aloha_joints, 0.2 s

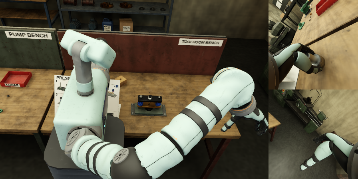R joints 135 70 -98 80 -104 96 -173, 506 -240 616, 0 0 -100, 100 0 0, 81, tips 13 -10 103, 18 89 104, 3 90 105. L joints -8 89 -118 81 2 29 -83, -274 569 26, 0 1 -100, 86 51 0, 37, tips 13 -13 104, 19 -63 105, 4 -62 105. Torso joints 349. Base. Camera 176 -603 1083, 3 74 -67, 100 0 4
[-0.132, 1.560, -2.065, 1.416, 0.029, 0.504, -1.448, 0.46, 0.013, -0.013, 0.104, 0.019, -0.063, 0.105, 0.004, -0.062, 0.105, 2.351, 1.223, -1.702, 1.398, -1.814, 1.684, -3.012, 1.00, 0.013, -0.010, 0.103, 0.018, 0.089, 0.104, 0.003, 0.090, 0.105, 0.349, 0.000, 0.000, 0.000]

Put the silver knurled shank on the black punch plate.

[-0.127, 1.591, -2.069, 1.446, 0.020, 0.500, -1.450, 0.27, 0.015, -0.038, 0.098, 0.018, -0.047, 0.101, 0.003, -0.052, 0.102, 2.350, 1.223, -1.702, 1.398, -1.813, 1.684, -3.013, 1.00, 0.013, -0.010, 0.103, 0.018, 0.089, 0.104, 0.003, 0.090, 0.105, 0.349, 0.000, 0.000, 0.000]
